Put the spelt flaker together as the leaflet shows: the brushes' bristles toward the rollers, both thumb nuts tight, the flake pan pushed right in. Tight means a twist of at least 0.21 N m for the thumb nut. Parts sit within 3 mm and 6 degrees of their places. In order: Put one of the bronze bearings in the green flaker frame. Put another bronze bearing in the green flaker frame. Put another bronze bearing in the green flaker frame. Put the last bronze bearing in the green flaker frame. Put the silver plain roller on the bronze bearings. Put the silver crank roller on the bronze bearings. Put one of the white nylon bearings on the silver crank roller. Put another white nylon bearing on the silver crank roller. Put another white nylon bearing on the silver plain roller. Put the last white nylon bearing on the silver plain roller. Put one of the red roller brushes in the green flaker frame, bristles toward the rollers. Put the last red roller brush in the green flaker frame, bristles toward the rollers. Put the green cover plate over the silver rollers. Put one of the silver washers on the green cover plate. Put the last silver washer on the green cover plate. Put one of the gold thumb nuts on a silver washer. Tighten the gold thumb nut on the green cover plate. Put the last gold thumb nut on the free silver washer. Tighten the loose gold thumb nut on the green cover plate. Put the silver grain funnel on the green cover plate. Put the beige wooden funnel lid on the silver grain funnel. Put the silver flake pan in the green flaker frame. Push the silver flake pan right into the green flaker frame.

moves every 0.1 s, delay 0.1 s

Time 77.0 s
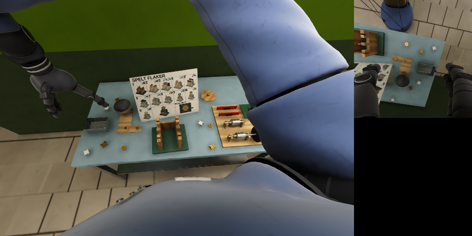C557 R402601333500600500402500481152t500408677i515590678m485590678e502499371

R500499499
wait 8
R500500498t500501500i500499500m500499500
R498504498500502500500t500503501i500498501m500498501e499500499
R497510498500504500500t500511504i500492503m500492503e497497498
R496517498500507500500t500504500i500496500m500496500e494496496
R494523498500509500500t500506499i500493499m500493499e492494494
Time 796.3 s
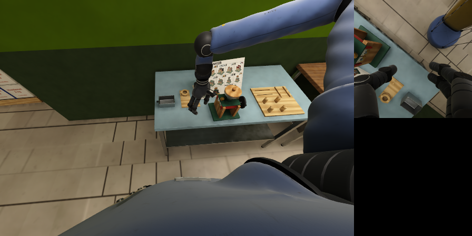C557 R532654376509599493426502433078t500449676i515549678m485549678e622527370

R462511529498485498500
R462511530499486498500t500494500i500506500m500506500
R462513530499486498500t500497500i500504500m500504500
R462512531498486497500t500494500i500506500m500506500
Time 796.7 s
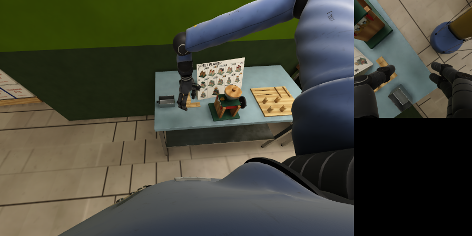C557 R516661389514599491443501418087t500444676i515554678m485554678e599528380

R462512530498486497500t500497500i500503500m500503500e443505514
R463515530499486497500t500495500i500505500m500505500e441506511
R464518530500486496500i500503500
R466521530500486494500t500496500i500505500m500505500
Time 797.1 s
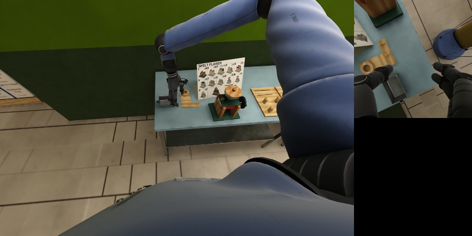C557 R501667403520597491461499408097t500439676i515559678m485559678e575530386

R467522530501486494500i500503500m500503500
R467523530501486494500t500496500i500504500m500504500
R468522529501486494500m500502500
R469521528501486495500t500496500i500504500m500504500
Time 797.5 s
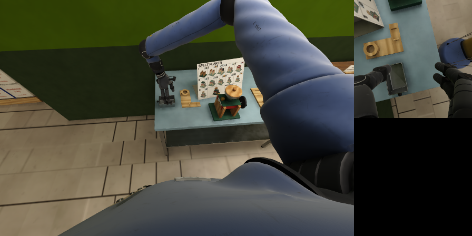C557 R487676417530595494481500402106t500435676i515563678m485563678e547537388

R471520526501487495500e440521491
R474518524501489495500t500497500i500503500m500503500
R478517520501491496500i500502500m500502500
R485518515502493497500
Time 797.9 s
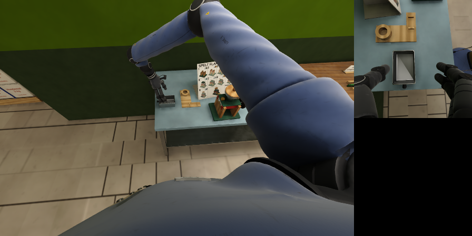C557 R475685429538592499500499400113t500431676i515567678m485567678e521546385

R491519511502495498500
R495518508
R498516504
R499513502
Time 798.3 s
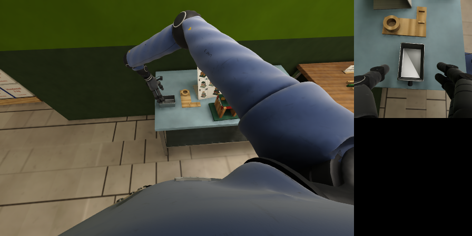C557 R470694435541591502507499400115t500430676i515568678m485568678e510554381

R499509501
R499504500
hold
hold
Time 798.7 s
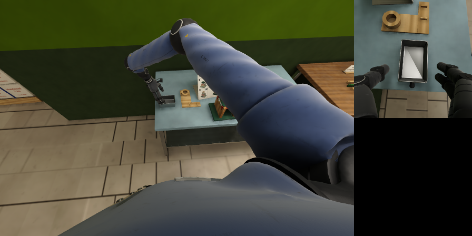C557 R470698436541591503507500400115t500430676i515568678m485568678e508559380

hold
hold
R499501498
R499504498t500502500m500499500
R499508498i500499500
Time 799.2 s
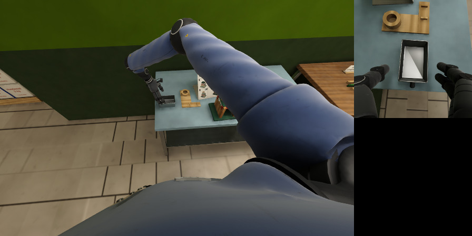C557 R470699436541591503507500400115t500430676i515568678m485568678e508559380

R499510497t500503500i500497500m500497500
R499512496t500504500
R500513497t500502500i500497500m500497500
R500514498t500502500
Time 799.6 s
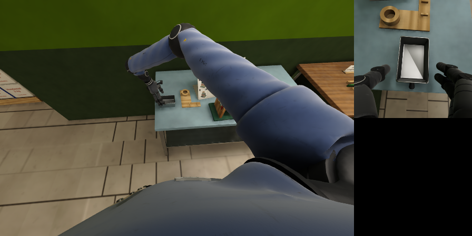C557 R469703436541591503507500400110t500433676i515566678m485566678e507563379

R500513498t500506501i500495501m500494501
R500511498t500499500i500499500m500499500
R499509498t500504500i500495500m500495500
R499506498t500498500i500500499m500501500
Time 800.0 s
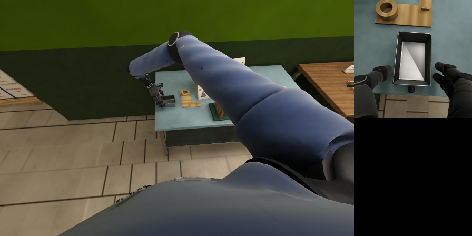C557 R470709435541591503507500400103t500437677i515563679m485562679e505568378

R499504498t500504500i500497500m500497500
Rt500498500i500502500m500502500
Rt500499500
hold
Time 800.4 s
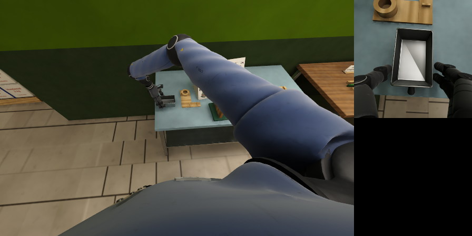C557 R469712435541591503507500400101t500438677i515561678m485561678e504570377

hold
R500499499t500505500i500496500m500496500
Ri500495500
Rt500505500m500495500
Ri500495500m500495500
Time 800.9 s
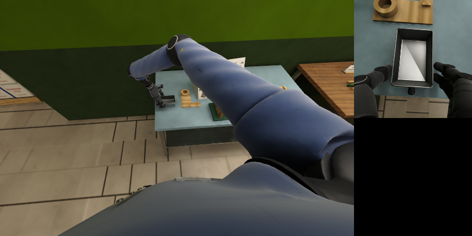C557 R470712435541591503507500400097t500440677i515559678m485559678e505570377

Ri500495500m500495500
Rt500501500i500495500m500495500
Rt500502500i500495500m500495500
Rt500503500i500495500m500495500
Rt500504500i500495500m500495500
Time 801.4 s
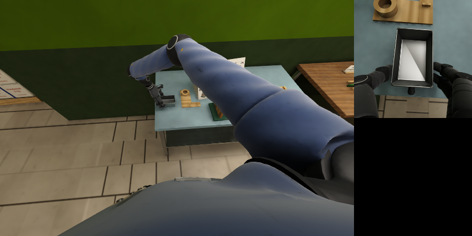C557 R469712435541591503507500400089t500442677i515554678m485554678e505570377

Rt500504500m500497500
Rt500516499i500489499m500489499
Rt500527497i500481498m500481498
Rt500529496i500478497m500478497
Rt500530495i500476497m500476497
Ri500475496
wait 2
R500495498
R500492498
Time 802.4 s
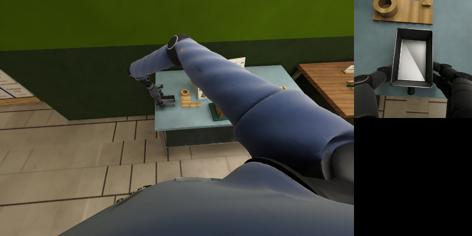C557 R470712435541591503507500400084t500445677i515551678m485551678e505570377

R500489499
R500488499e497494499
R500488499
R499490499
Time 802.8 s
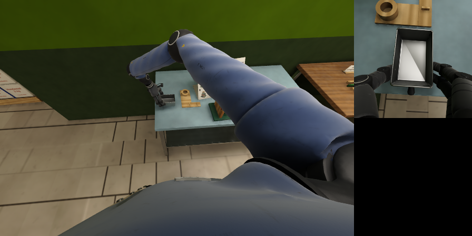C557 R470708435540591503507500400084t500445677i515551678m485551678e506566378

hold
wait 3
R500498498
hold
R500498498
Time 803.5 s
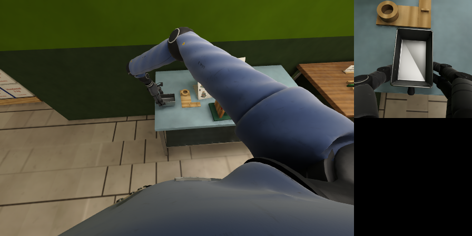C557 R470707435541591503507500400084t500445677i515551678m485551678e506565379

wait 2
R501496496500499500500
R502493493
R503491491500498500500
R503489488500497500500
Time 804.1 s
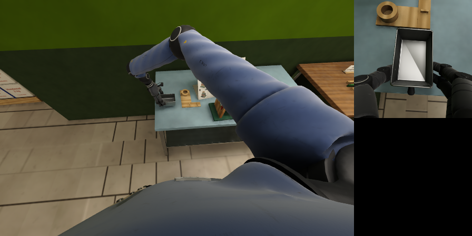C557 R470706434540591503508500400084t500445677i515551678m485551678e508563380

R506489484500495499500
R510490481500494499500
R512491479500493499500
R516492476499491500500
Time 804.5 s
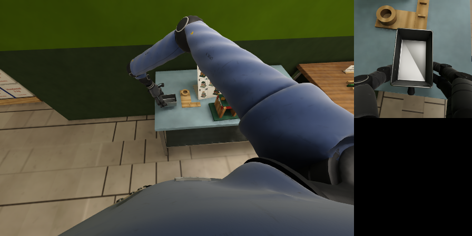C557 R473703428540591507515501401084t500445677i515551678m485551678e514556382

R519494472499489500500
R523495470499488500500e523484507
R525497467499487499500
R527496466499486499500
